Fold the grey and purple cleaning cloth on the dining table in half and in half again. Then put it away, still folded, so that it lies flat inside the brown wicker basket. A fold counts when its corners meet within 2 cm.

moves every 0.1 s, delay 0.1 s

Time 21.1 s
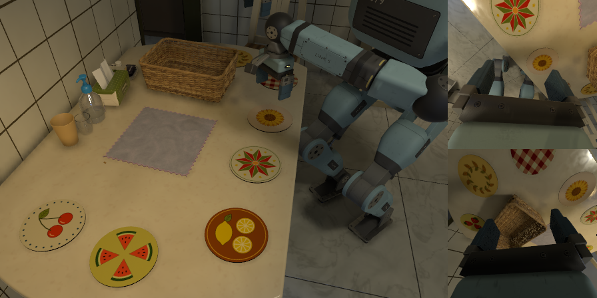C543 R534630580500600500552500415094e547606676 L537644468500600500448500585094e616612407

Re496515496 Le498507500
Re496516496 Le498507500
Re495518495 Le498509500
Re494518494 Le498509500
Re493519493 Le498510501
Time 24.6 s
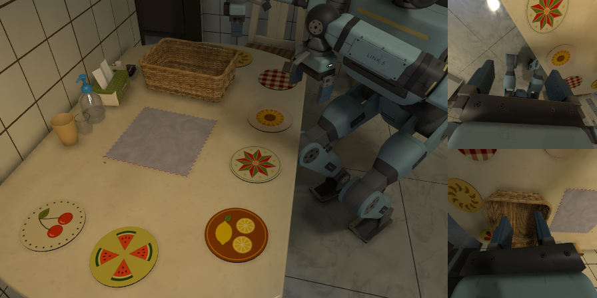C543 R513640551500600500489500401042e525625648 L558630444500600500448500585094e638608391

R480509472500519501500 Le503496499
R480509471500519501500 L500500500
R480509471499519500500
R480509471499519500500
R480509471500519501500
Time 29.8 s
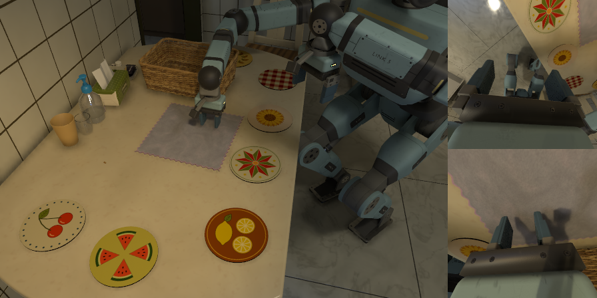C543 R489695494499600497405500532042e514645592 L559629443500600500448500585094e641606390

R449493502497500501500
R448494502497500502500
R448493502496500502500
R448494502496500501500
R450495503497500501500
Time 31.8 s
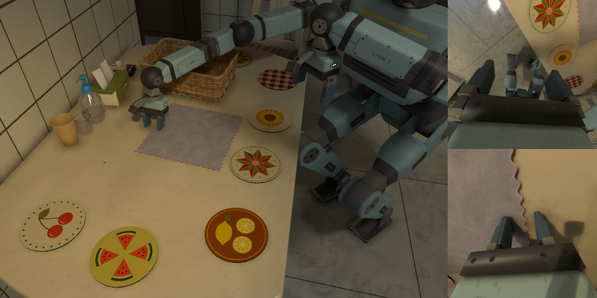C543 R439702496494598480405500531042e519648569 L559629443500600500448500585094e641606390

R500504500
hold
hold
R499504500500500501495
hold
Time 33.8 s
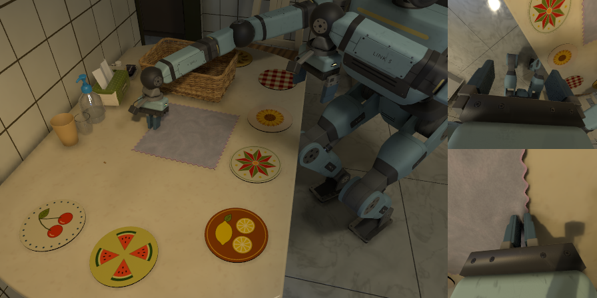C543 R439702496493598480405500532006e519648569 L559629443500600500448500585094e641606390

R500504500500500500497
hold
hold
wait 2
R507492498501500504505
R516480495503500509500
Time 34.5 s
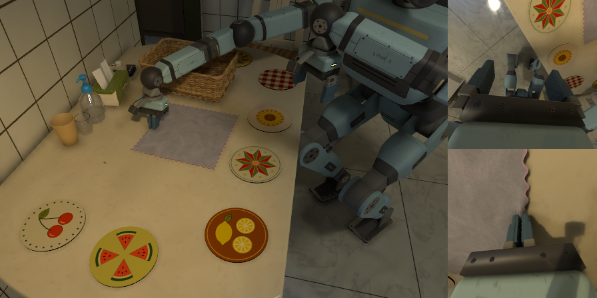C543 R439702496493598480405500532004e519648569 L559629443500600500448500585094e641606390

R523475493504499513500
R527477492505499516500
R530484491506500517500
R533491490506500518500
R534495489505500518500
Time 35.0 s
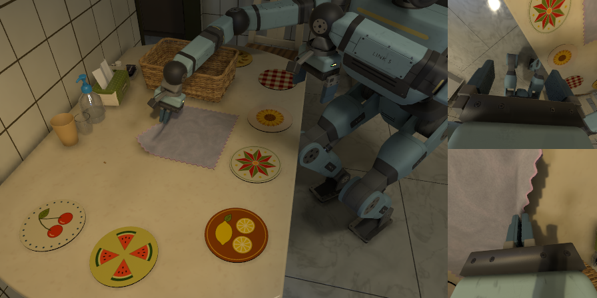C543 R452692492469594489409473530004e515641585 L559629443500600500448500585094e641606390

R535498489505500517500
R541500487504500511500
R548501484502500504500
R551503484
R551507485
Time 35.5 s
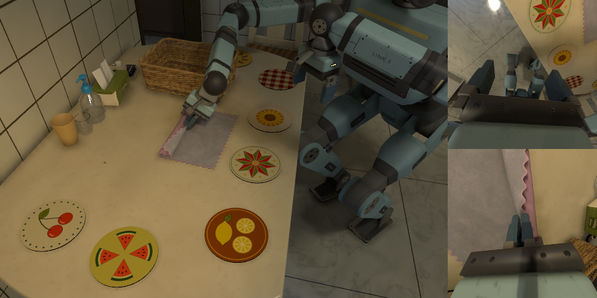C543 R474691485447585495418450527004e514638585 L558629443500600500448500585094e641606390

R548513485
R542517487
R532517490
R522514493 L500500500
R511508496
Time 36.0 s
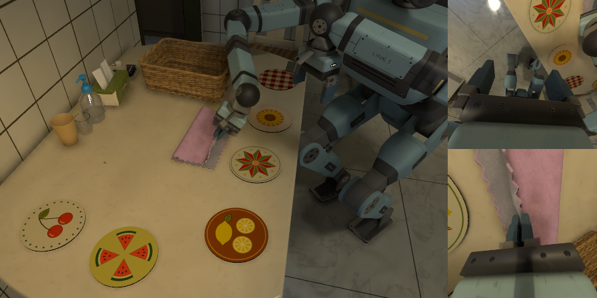C543 R498697478447585496418450527004e516642578 L559629442500600500448500585094e641606390

hold
hold
hold
hold
R500500500
R500500500500500501536
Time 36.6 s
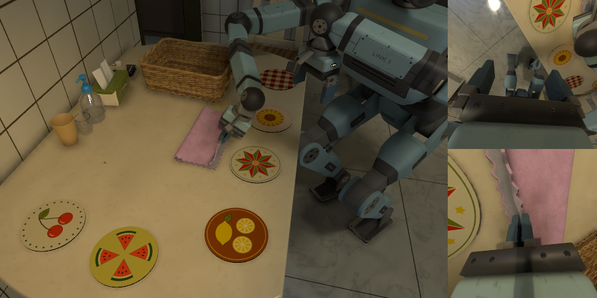C543 R500699476447585496418450527004e516643577 L559629442500600500448500585094e641606390

hold
hold
hold
hold
hold
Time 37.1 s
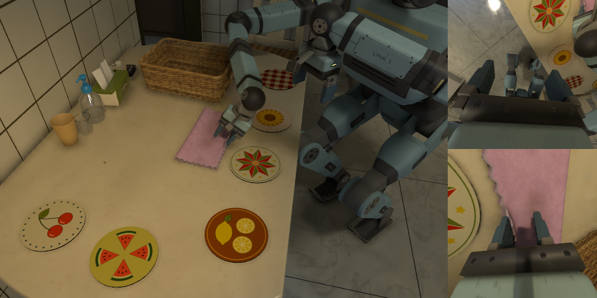C543 R500699476447584496418450527039e516643577 L559629443500600500448500585094e641606390

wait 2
R502499500501499499500
R507491501501496498500
R510484500502492498500
R507482499504488497500
R503486496505484496500
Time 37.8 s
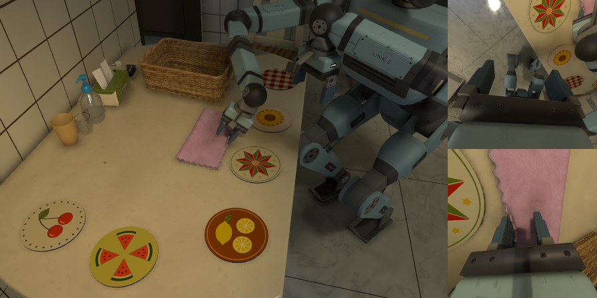C543 R503695477449586494415451521040e516641578 L558629442500600500448500585094e641606390

R497489494505483495500
R493492492505483495500
R491495491505484495500
R490498490505484495500
R489499490505483496500
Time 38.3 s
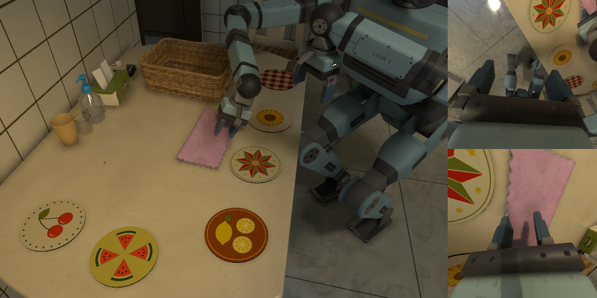C543 R501690473460591488410458489040e516637578 L559629443500600500448500585094e641606390

R489499491505483496500
R489499491505483495500
R489499491505483495500
R489500491506483496500
R489499491505483496500
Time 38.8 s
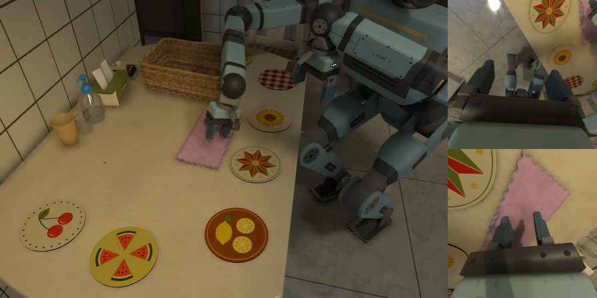C543 R495689468472595486415469457040e517637574 L559629442500600500448500585094e641606390

R489499491505484495500
R489499491505484495500
R489499491505483496500
R489500491505483496500
R489500491505483496500
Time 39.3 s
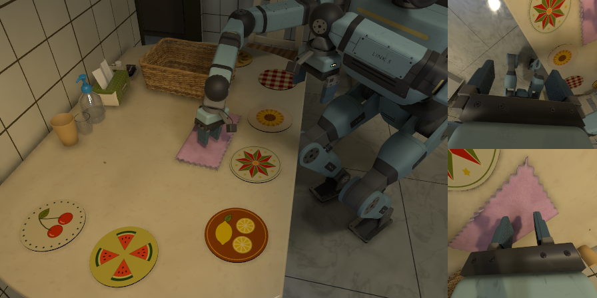C543 R489689463485598489432482429040e519637565 L559629442500600500448500585094e641606390

R489499490505483496500
R488499490506483496500
R488499490506484496500
R489499491505484496500
R491499493504486496500
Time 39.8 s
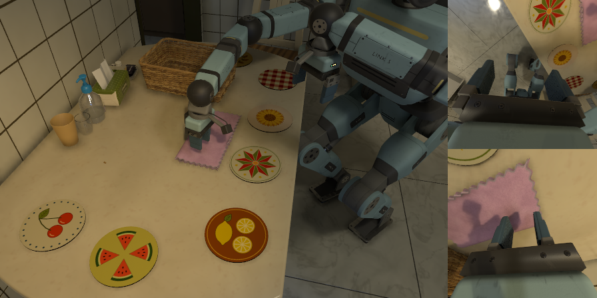C543 R482688458496600496457495410040e526637551 L559629442500600500448500585094e641606390

R496500496502492498500
hold
hold
R502511501
R506523501
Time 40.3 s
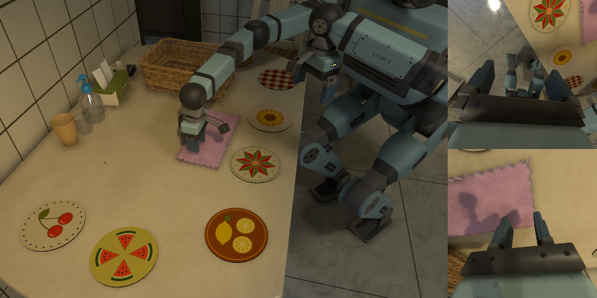C543 R480688456500600500469500405040e530637543 L559629443500600500448500585094e641606390

R506529501
R503527500
R502522499
R501516500
R500508501
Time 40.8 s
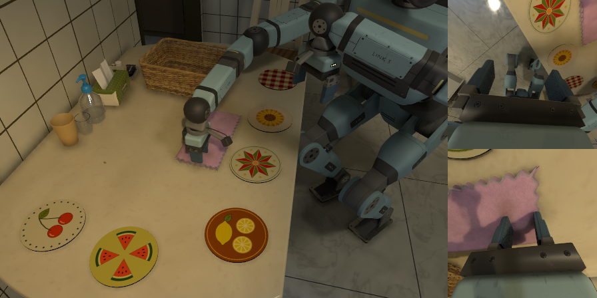C543 R482701456500600500469500405040e530644543 L559629442500600500448500585094e641606390

hold
hold
hold
R499504500501500500495
hold
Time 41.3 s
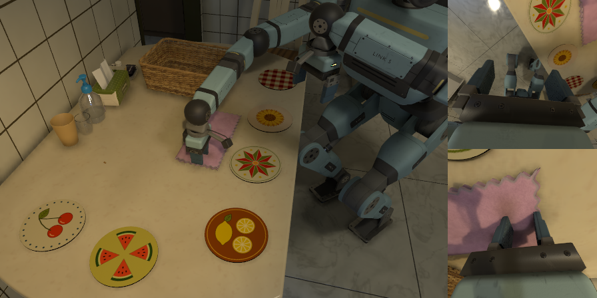C543 R482702456500600500469500405040e531644543 L559629443500600500448500585094e641606390

hold
hold
R500504501500500500495
hold
R500504500500500499495
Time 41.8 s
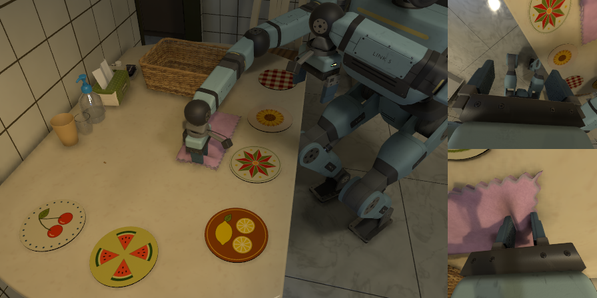C543 R482702456499600500469500405030e531644543 L559629443500600500448500585094e641606390

hold
R500504500500500500495
hold
R500504501500500500495
hold
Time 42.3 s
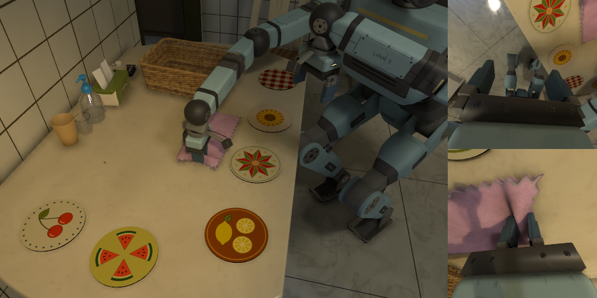C543 R482702456500600500469500405016e531644543 L559629443500600500448500585094e641606390

R499504500500500500495
hold
R500504501500500500496
hold
R499504500500500499497
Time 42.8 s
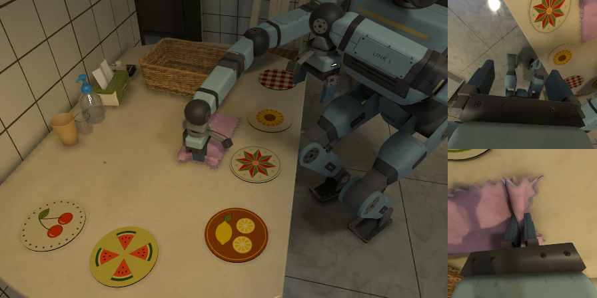C543 R482702456499600500469499405010e531644543 L559629443500600500448500585094e641606390

hold
hold
R501491506
R503476513498500501500
R505465519492500503500
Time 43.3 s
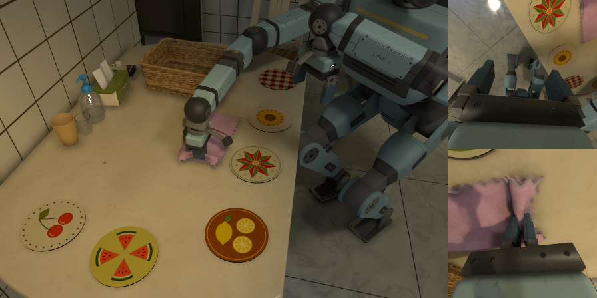C543 R483700458500600499469499405010e529644545 L558629442500600500448500585094e641606390

R507461525487500504500
R510467534485500504500
R512476540485500504500
R513487544485500503500
R514497545485500503500
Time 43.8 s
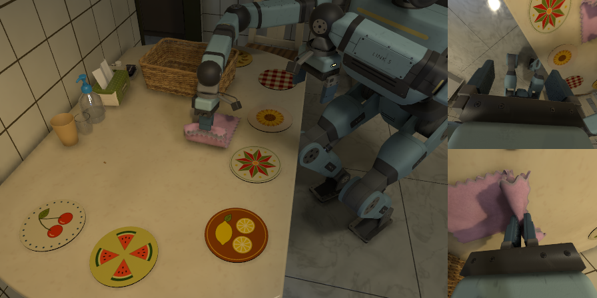C543 R488683475491597475470474408010e515637580 L559629442500600500448500585094e641606390

R514509545486500504500
R513517543488500503500
R512523538493500501500
R510526532e505508535
R507523524
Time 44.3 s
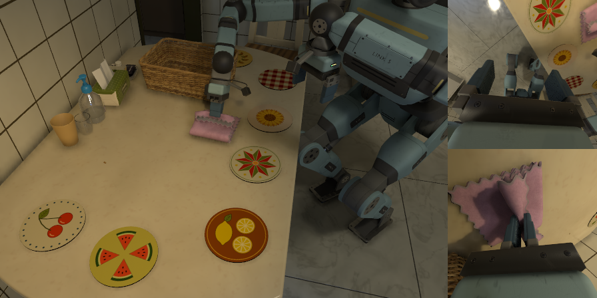C543 R496691497486589457472455415010e515643614 L559629443500600500448500585094e641606390

R505517517500500500500
R502509509
hold
R500501500
hold
hold
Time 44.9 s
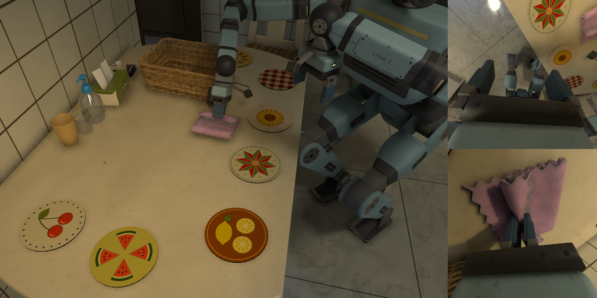C543 R498697503486589457472455415010e516645622 L559629442500600500448500585094e641606390

hold
R500500500500500500540
R500500500500500500540
R500500500500500500540
hold
hold
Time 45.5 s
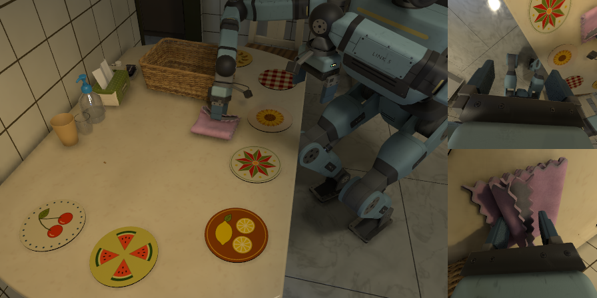C543 R498697503486589457472455415056e516645622 L559629442500600500448500585094e641606390

hold
hold
hold
R502492502502500499500
R504478505505500498500
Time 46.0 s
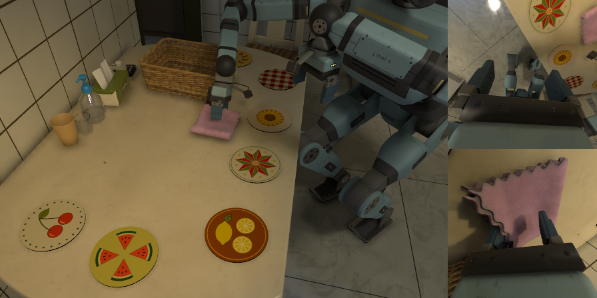C543 R498697503486589457472455415056e516645622 L559629442500600500448500585094e641606390

R503469502510500497500
R500468492515500496500
R495477480517500495500
R490489470518500494500
R487498466518500495500
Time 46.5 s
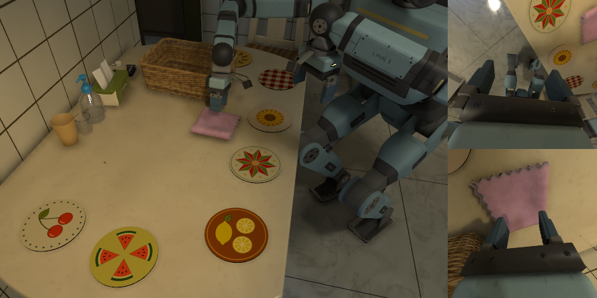C543 R497683499493598479470478407056e514637611 L559629443500600500448500585094e641606390

R487501467516500496500
R491500476512500497500
R496500489
hold
hold
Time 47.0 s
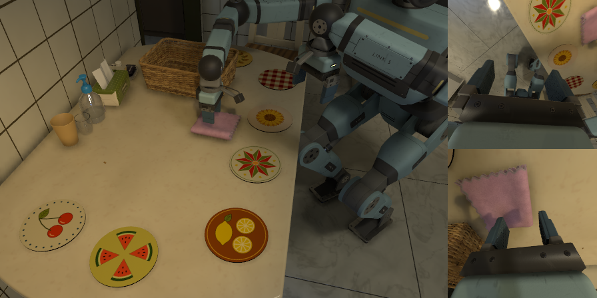C543 R492683487500600500469500405056e514633584 L559629442500600500448500585094e641606390

hold
R500511500506500498500
R500521500512500496500
R499525499515500495500
R499524500514500496500
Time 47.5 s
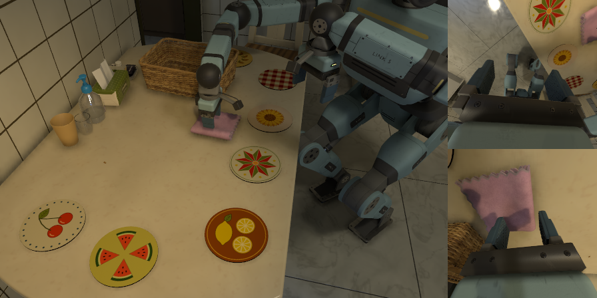C543 R492689487504599512469512406056e515635579 L559629443500600500448500585094e641606390

R499524501512499497500
R499524501509499498500
R500521500505500499500
R500516500
R500508500
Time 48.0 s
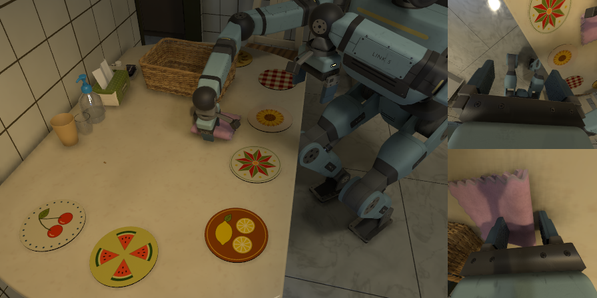C543 R492701487509596528471530409056e518640568 L558629442500600500448500585094e641606390

hold
hold
hold
R500505501501500500495
hold
hold
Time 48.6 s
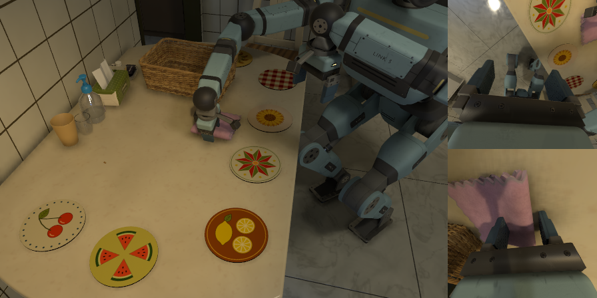C543 R492701487508596527471528409053e518641568 L559629443500600500448500585094e641606390

R500505500501500499495
hold
R500504500500500500495
hold
R500503501501500500495
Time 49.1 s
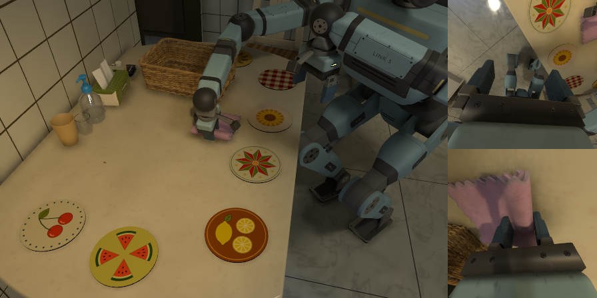C543 R492702487509596527471529409039e519641568 L559629443500600500448500585094e641606390

hold
R500502500500500500495
hold
R499502500500500500495
hold
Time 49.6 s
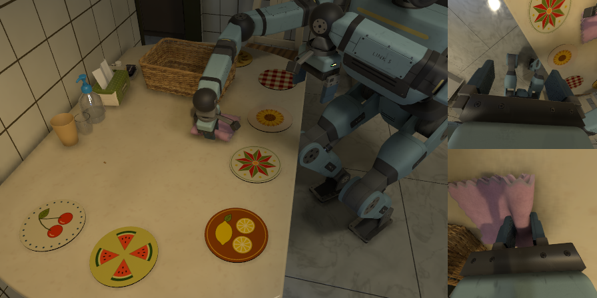C543 R492702487509596528471529409024e519641568 L559629443500600500448500585094e641606390

R500502500500500500495
hold
R500502500500500500495
hold
R500502500499500500495
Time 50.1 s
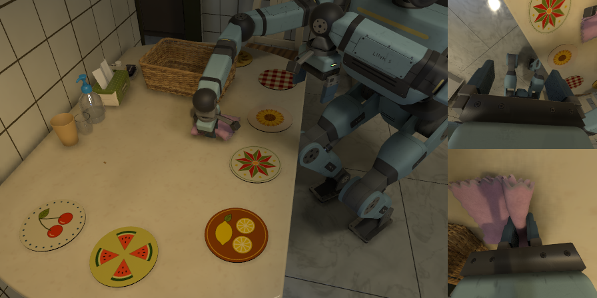C543 R492702487509595529471530409017e519641567 L559629443500600500448500585094e641606390

hold
R499503500499500500495
hold
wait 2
R500503499500500500496
hold
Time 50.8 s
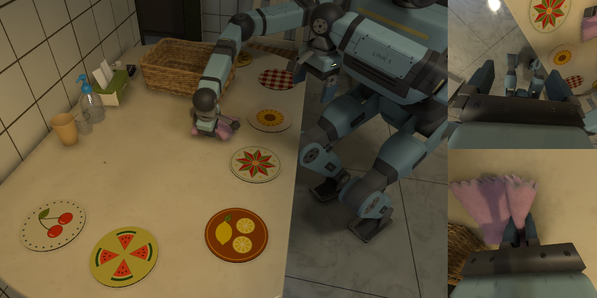C543 R492702487509596528471529409013e519641568 L559629443500600500448500585094e641606390

hold
R501488505
R502472510499501500500
R503461513499506501500
R504457514499512502505
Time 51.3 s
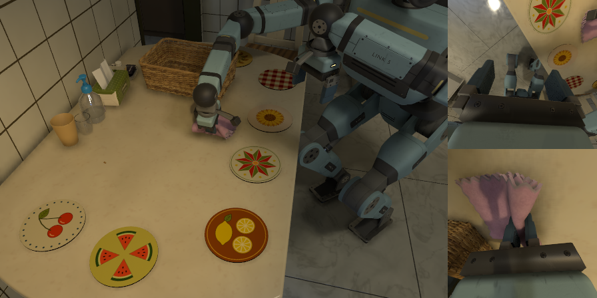C543 R492697489509596528470529409012e517638571 L558629442500600500448500585094e641606390

R503457513499516503500
R502457513498517503500e496477520 Le500500500
R500456511498518503500
R499455511498518503500
R498456510499518503500
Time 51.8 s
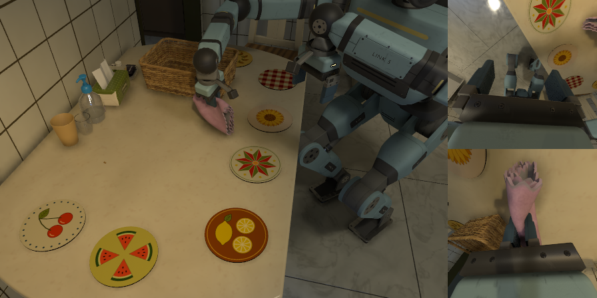C543 R493673496511597522444524421012e515626583 L559629442500600500448500585094e641606390

R497457510499518503500e501469512
R496459514499518503500e502467517
R497460519498518503500e502474524
R497466527498518503500
R497473534498518503500
